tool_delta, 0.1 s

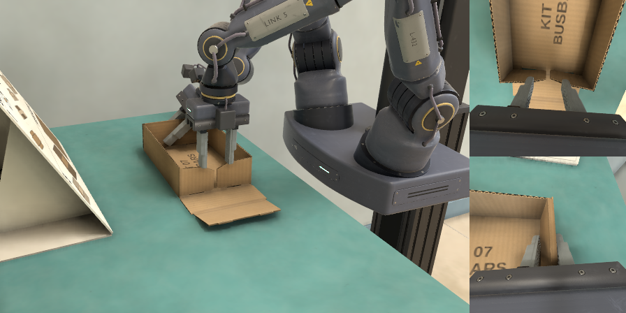R -140 471 1134, -70 70 -14, -43 -26 87, 24. L -21 430 927, -1 100 0, 90 1 43, 45. Base. Camera 1380, 1 42 91, 100 -4 0

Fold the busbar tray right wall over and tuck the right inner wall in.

R495501507497502500518 L498501498498500492501 B500500500
